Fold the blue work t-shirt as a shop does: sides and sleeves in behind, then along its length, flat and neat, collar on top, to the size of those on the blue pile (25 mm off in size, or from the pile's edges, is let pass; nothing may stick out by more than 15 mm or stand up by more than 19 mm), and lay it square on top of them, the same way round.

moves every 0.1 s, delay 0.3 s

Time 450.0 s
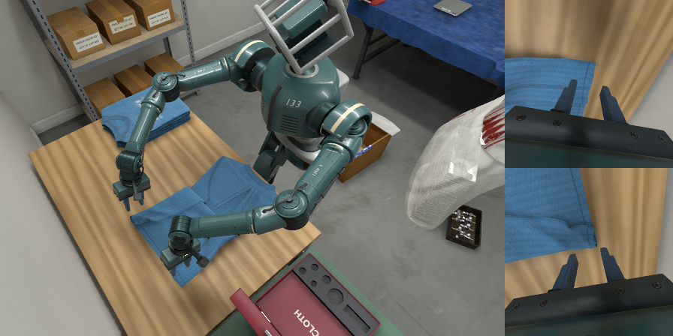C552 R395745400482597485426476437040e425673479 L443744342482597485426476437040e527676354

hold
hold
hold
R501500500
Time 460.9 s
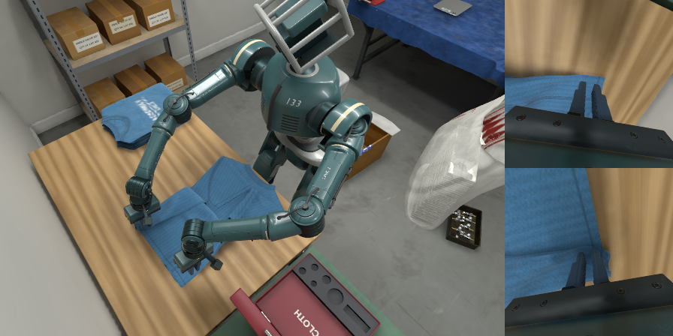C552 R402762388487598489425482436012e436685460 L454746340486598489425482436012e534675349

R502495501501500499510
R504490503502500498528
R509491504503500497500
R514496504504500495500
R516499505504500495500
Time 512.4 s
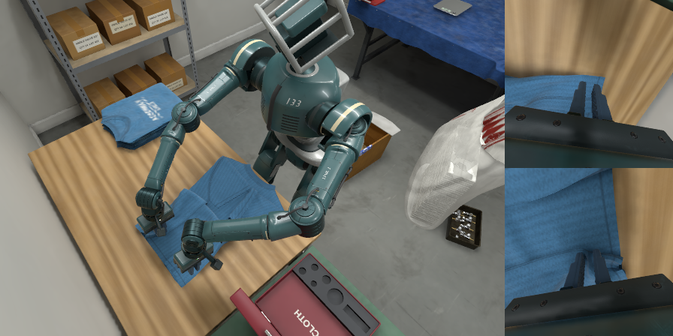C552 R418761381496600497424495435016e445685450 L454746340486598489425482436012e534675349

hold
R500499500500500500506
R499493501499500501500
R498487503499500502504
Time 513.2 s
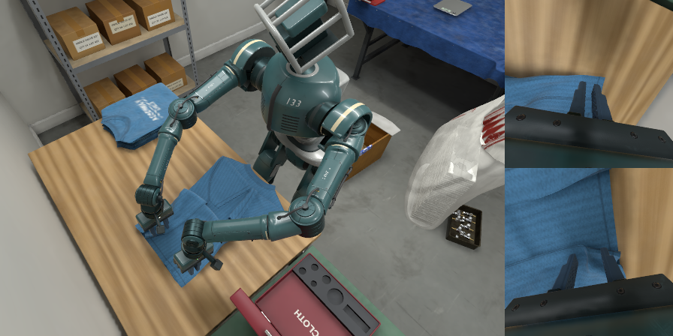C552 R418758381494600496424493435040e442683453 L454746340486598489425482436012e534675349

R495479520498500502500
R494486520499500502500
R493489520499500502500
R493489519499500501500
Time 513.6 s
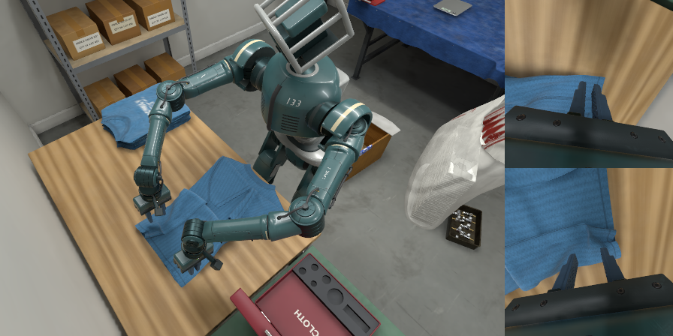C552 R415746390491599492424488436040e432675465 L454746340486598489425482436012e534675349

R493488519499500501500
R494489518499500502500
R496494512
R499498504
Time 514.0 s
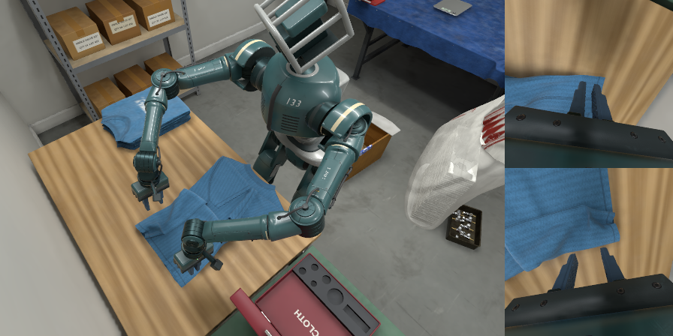C552 R413741398488599490425484436040e426670476 L454746340486598489425482436012e534675349

hold
hold
R496500509 L491504510504501500528
R491499518 L482508519507501501500
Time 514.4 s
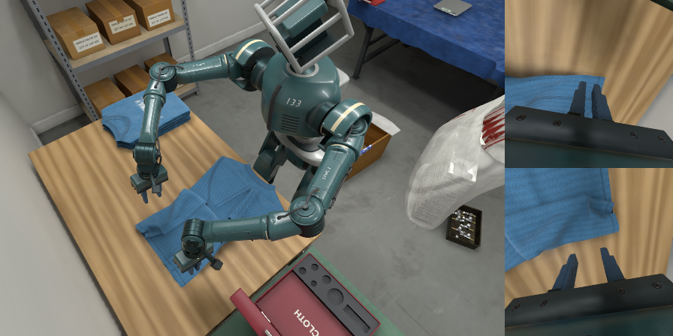C552 R411738402486598489425483436040e424668482 L454746340486598489425482436012e534675349

R488499522 L477510523509501501500
R489498521499500499500 L478510522509501501500
R489498521e496496521 L479510521509501502500
R489498521 L480510521508501502500
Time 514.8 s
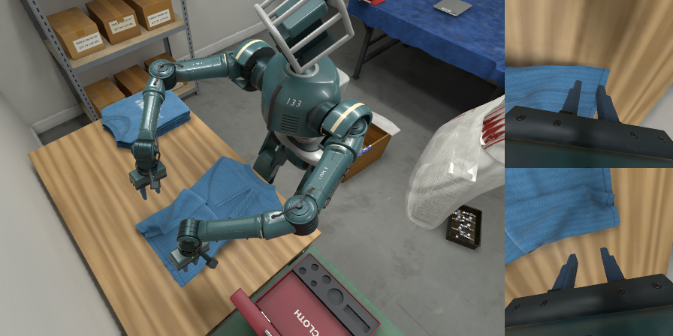C552 R409738407487598489425483436040e423668485 L449748345485599496425486436030e531677351

R490498520 L483512517507501501500
R491498519 L488514511506501501500
R491497519 L490515508505500502500
R491497518 L491515508504500502500
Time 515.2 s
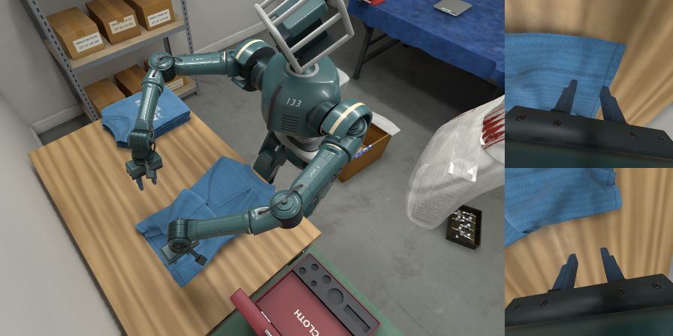C552 R404737416487598488425483436040e422667495 L440753354484598509424493436040e522682359

R493498513 L495515506503500501500
R496500507 L498513501
R498500502 L500508499
hold
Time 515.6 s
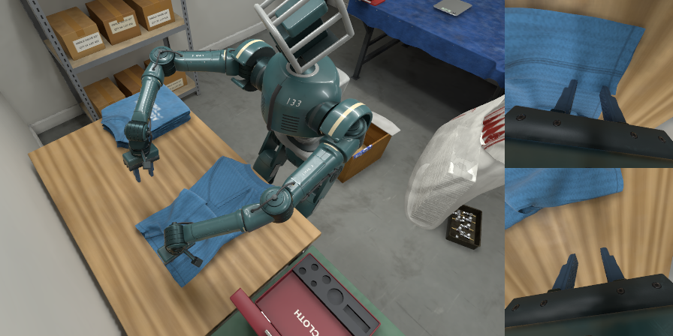C552 R401736424487598488425483436040e421666503 L436759358482597516423496436040e517687365

L500501500
hold
hold
hold
L500499499
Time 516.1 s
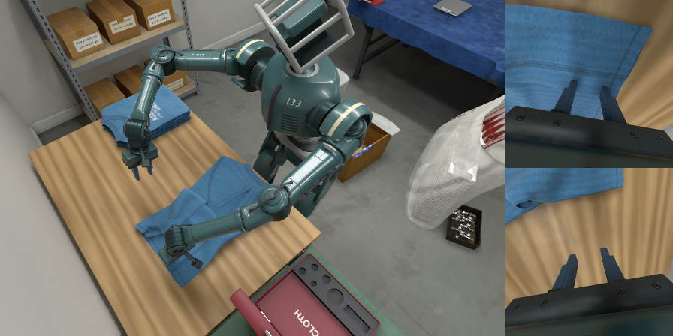C552 R400736425487599488425483436040e421666504 L436762358482597516424496436040e516689367

hold
L500499500
hold
hold
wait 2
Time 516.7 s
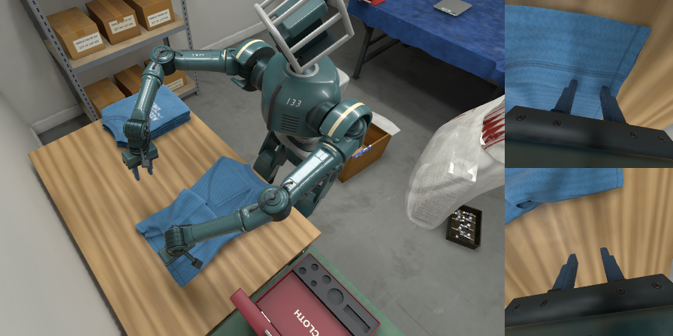C552 R400736425487599488425483436040e421666504 L436761358482597516424497436040e516689367

L500500500500500500497
hold
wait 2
L500500500500500500497
hold
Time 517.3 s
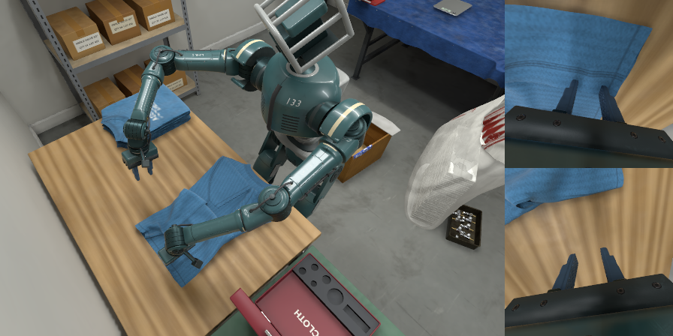C552 R400736425487599488425483436040e421666504 L436761358482597516423496436037e516689367

hold
hold
L500500500500500500497
hold
hold
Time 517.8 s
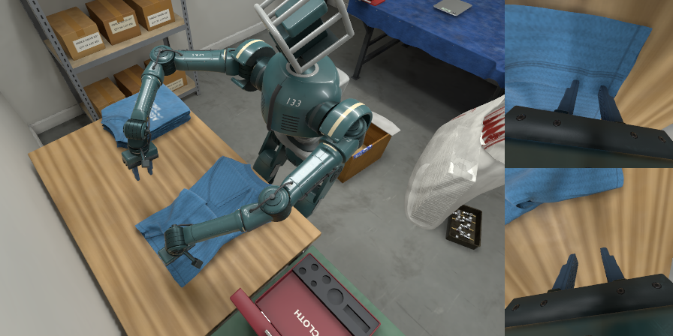C552 R400736425487599488425483436040e421666504 L436761358482597516423496436034e516689367

hold
L500500500500500500497
hold
hold
hold
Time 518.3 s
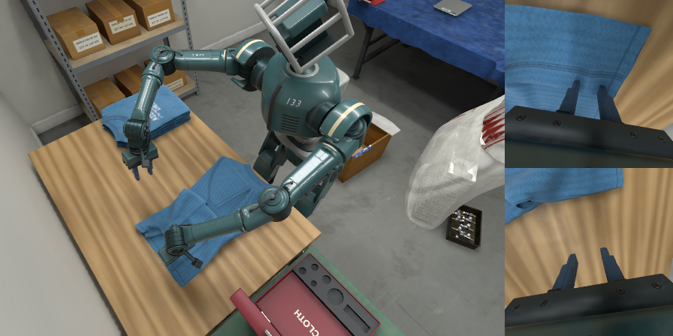C552 R400736425487599488425483436040e421666504 L436761358482597516423496436028e516689367

L500500500500500500497
hold
hold
hold
L500500499500500500497
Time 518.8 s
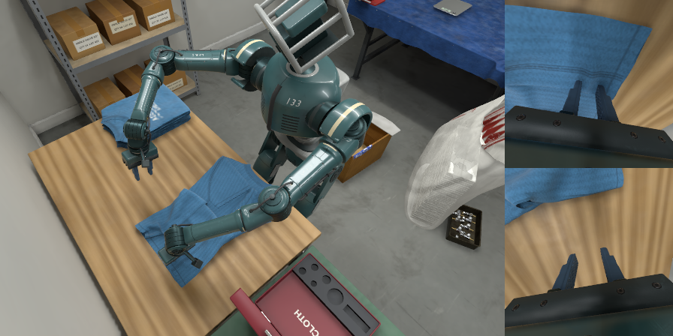C552 R400736425487599488425483436040e421666504 L436761358482597516423497436025e516689367

hold
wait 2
L500500501500500500497
hold
hold
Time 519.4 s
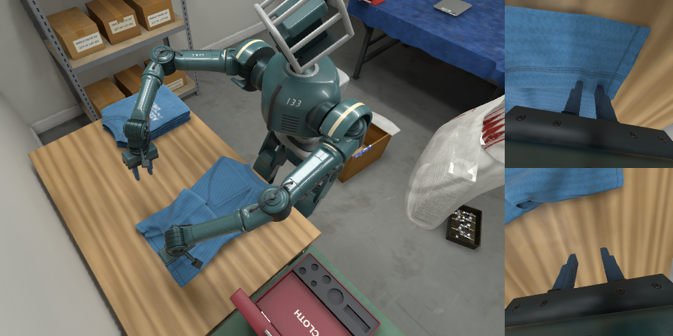C552 R400736425487599488425483436040e421666504 L436761358482597516424497436022e516689367

hold
L500500499500500500497
hold
hold
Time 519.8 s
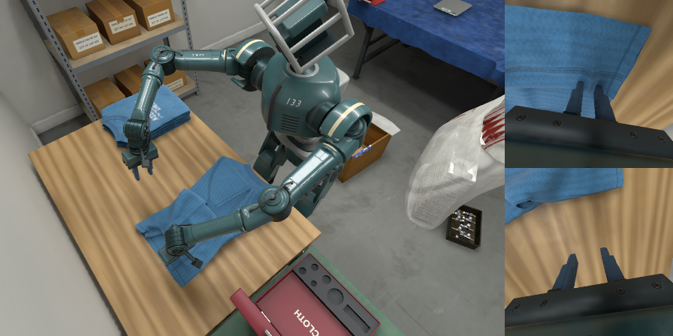C552 R400736425487599488425483436040e421666504 L436761358482597516423497436019e516689367

hold
L500500501500500500497
hold
hold
hold
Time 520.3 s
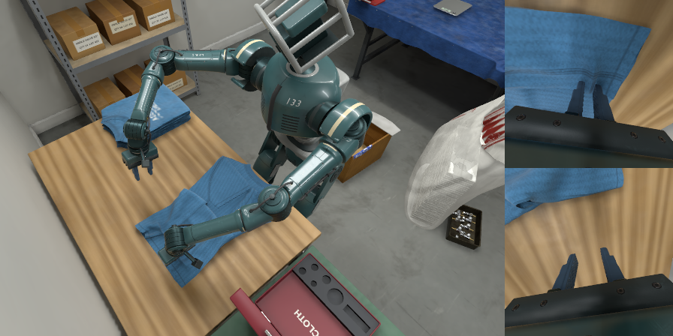C552 R400736425487599488425483436040e421666504 L436761358482597516424497436016e516689367

L500500499500500500494
L500500499500500500494
L500501500500500500495
hold
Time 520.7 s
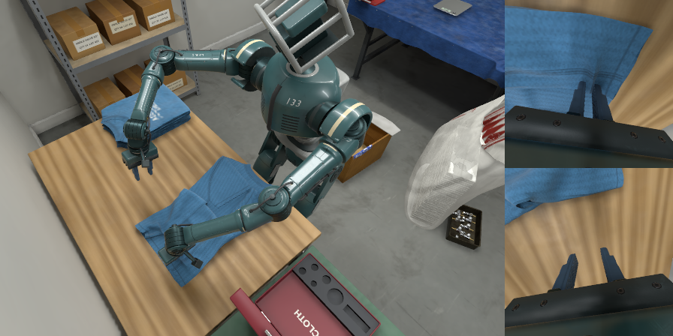C552 R400736425487599488425483436040e421666504 L436761358482597516423497436009e516689367

hold
hold
hold
hold
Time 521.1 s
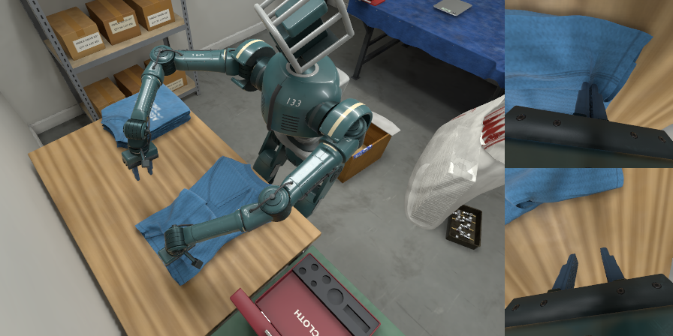C552 R400736425487599488425483436040e421666504 L436761358482597516423497436002e516689367

hold
hold
hold
L499500500
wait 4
L498497502
L497493504499500501500
L496492505
L497493503
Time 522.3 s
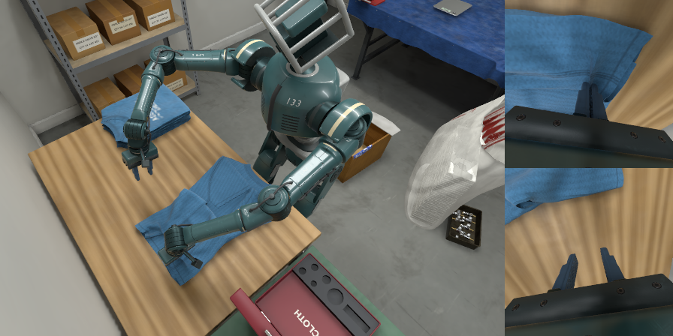C552 R400736425487599488425483436040e421666504 L436761358482597516424497436002e516689367

L498495502500499501500
hold
L500500500500500500500
hold
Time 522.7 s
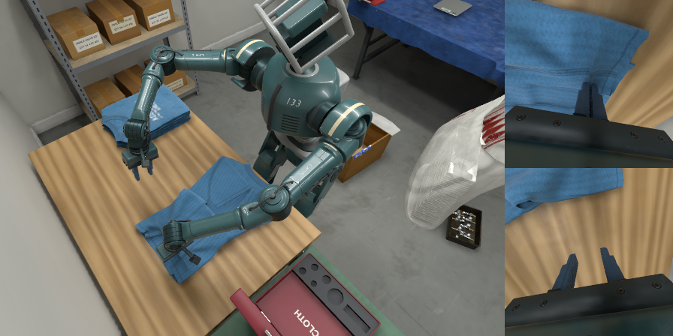C552 R400736425487599488425483436040e421666504 L434758360481597515424495436002e516688367

hold
hold
L497500505500500501500
L494500511501500502500
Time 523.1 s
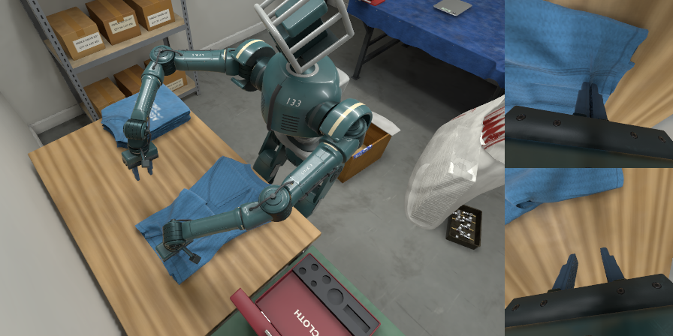C552 R400736425487599488425483436040e421666504 L434758360481597515424495435002e516687366

L493500514501500503500
L493500514501500503500
L493502513501501502500
L493504513502501502500
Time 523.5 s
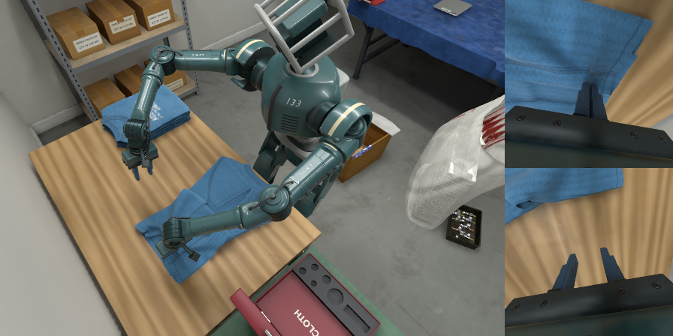C552 R400736425487599488425483436040e421666504 L432758363479596516424494435002e516688367

L493504513
L493504512502500501500
L495502507501500501500
L498501502
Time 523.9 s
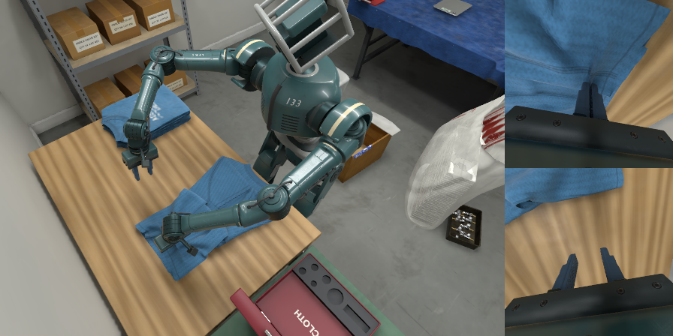C552 R400736425487599488425483436040e421666504 L430759369476595518424493436002e515689368

hold
hold
hold
L500502499500499498500
R501500500500501501500 L500503498500499497514
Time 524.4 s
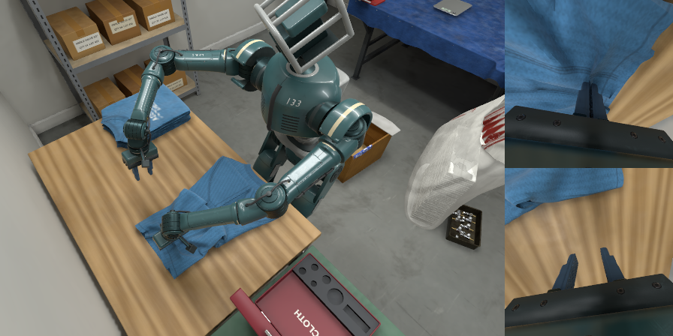C552 R400736425487599488425483436040e421666504 L428760371475595519424493436002e514690370

hold
hold
hold
L500500499500500500516
